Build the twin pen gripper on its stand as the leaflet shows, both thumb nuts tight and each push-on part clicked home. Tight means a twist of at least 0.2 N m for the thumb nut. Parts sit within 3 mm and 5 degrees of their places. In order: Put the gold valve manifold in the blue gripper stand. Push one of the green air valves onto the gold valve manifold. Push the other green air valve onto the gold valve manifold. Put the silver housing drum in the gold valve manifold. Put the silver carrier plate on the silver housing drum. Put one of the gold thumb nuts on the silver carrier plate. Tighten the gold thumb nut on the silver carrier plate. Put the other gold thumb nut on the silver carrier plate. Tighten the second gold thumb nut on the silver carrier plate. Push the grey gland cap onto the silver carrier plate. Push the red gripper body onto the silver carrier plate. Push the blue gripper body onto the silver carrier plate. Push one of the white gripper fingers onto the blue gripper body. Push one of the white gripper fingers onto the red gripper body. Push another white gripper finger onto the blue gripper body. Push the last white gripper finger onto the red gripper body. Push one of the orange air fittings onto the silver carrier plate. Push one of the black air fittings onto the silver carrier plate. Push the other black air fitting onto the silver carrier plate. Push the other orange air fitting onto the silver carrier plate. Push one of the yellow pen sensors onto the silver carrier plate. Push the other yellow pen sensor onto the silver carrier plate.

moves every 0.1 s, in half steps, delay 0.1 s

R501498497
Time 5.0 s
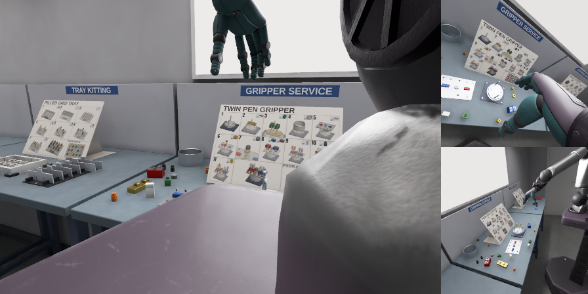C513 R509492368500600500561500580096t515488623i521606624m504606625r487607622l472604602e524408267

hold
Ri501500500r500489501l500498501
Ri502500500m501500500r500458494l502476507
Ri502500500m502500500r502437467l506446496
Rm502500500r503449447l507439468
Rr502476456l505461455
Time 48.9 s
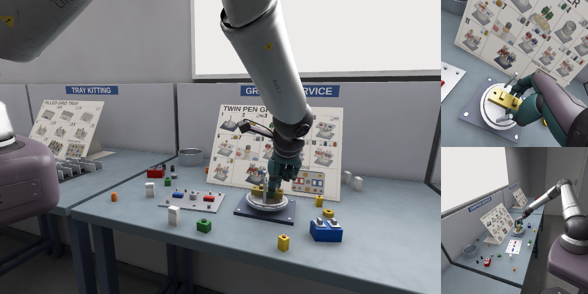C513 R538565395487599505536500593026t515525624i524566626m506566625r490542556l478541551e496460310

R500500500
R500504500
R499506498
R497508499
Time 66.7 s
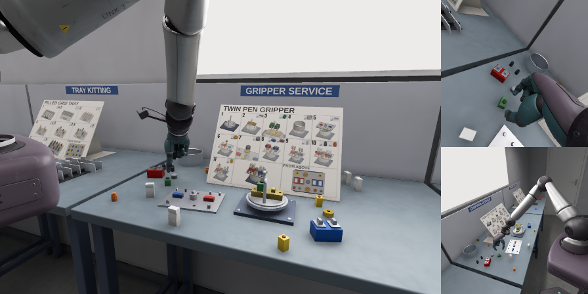C513 R461563436484599498487500599023t515520624i515573625m506543574r490540566l479539560e491454346

hold
hold
hold
R497512499
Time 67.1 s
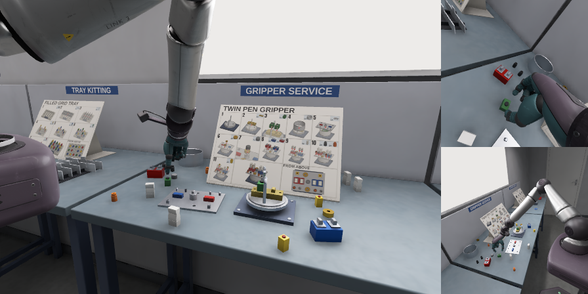C513 R460564437483599497484500599023t515520624i515573625m506543574r490540566l479539560e492456346

R494524502
R493536503
R494538502500498500500
R497536499
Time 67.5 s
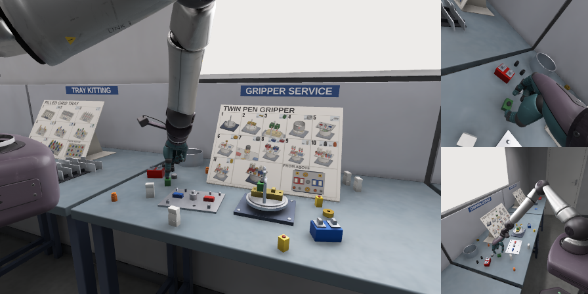C513 R459568438483599497484500599023t515520624i515573625m506543574r490540566l479539560e492458349

R499532498t500505500i500496500
R499524498
R499516498t500505500i500496500
R499508498t500504500i500496500
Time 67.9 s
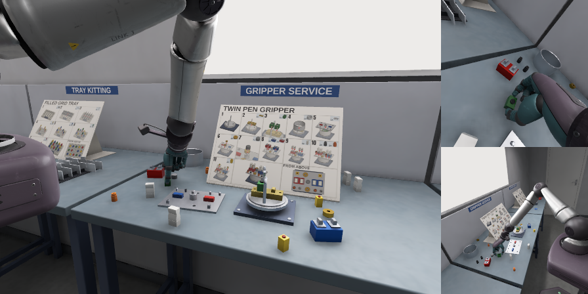C513 R459574438483598497484500599017t515524624i515570625m506543574r490540566l479539560e493462351

Rt500504500i500496500
Rt500504500i500496500
Rt500501500i500499500
Rt500507498i501493498m500500499r500501498l500500499
R499500498t501513496i502487496m500500497r500500497l501500497
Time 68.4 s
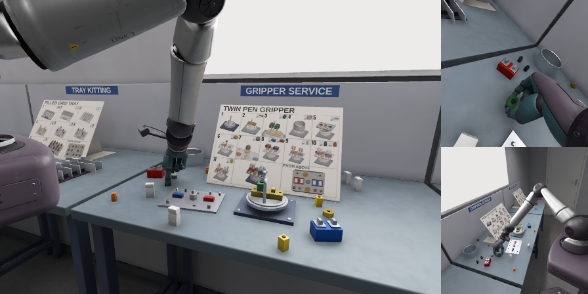C513 R459575438483599497484500599014t515527625i515568626m506543574r490540566l479539560e493463352

Rt501517495i502483495
R499496498t502520494i503481494m500500497r500500497l501501497
R499480498t503531487i504470487m500500497r500500497l500500497
R501458497t504536484i506466484m500500497r500500497
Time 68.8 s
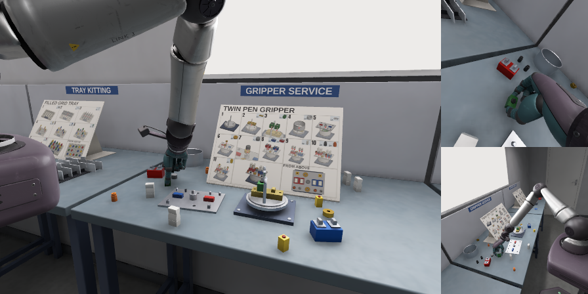C513 R459575438483599497484500599011t515529624i517566625m506543571r490540563l479539556e493463352

R503428497500504500500i504464483m500500497r500500497l500500498
R506406493500506500500t507535484m500500497r500500497l500501498
R522386486500510500500m500500497l501501498
R545380474500514500500i506465483m500500497r500501498l500501498
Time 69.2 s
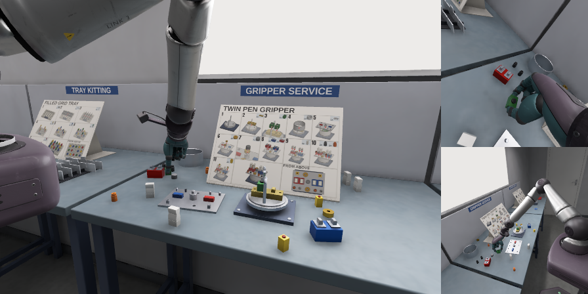C513 R460563437483599497486500599010t514530624i516566625m506544567r490540559l479540553e491456348

R577394456501518502500e499460392
R603420441501520502500m500501498r500501499e509484383
R622454430501522502500e516506384
R633478425500524500500m500501498r499501499l500501499e516518395
